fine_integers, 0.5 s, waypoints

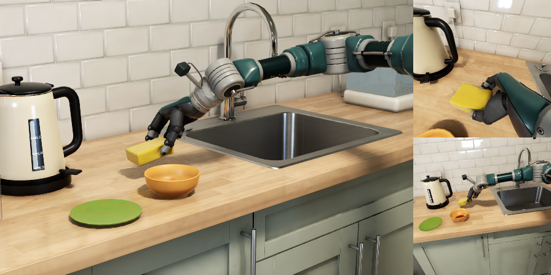R 677 -285 975, 39 33 -86, 64 -77 -1, 47, tips 18 15 125, 21 76 126, 2 76 124, -10 41 66, -22 39 60. Camera 459 1236 1397, 7 -97 -25, -100 -7 0
67737,-28479,97541,-26922,-9657,-7418,4658,1844,1475,12494,2092,7630,12609,224,7635,12398,-970,4059,6614,-2151,3911,5981

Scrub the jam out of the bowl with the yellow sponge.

67422,-27379,102171,-27899,-12016,-2393,3220,1838,2042,12441,2085,7212,12567,219,7467,12383,-979,3994,6608,-2131,3908,5988
